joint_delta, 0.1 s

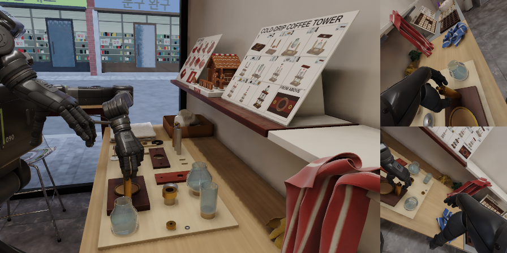R joints 112 70 -64 133 -88 94 -127, 360 -242 1095, 0 1 -100, 99 17 0, 96, tips 15 -12 123, 21 106 124, 4 106 125, -13 107 122, -28 104 102. L joints 92 32 -89 115 67 -59 36, 434 -13 903, 0 0 -100, -60 80 0, 31, tips 15 -24 124, 24 -70 126, 7 -70 125, -10 -41 63, -22 -40 56. Torso joints 235. Base. Camera 642 -770 1281, 0 96 -27, 100 1 2

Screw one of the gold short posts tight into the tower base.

R501500501499501501500500t500500500 L432443571538338279789499t500499500i500501500m500501500r500500502l501501503 T499 B500500500
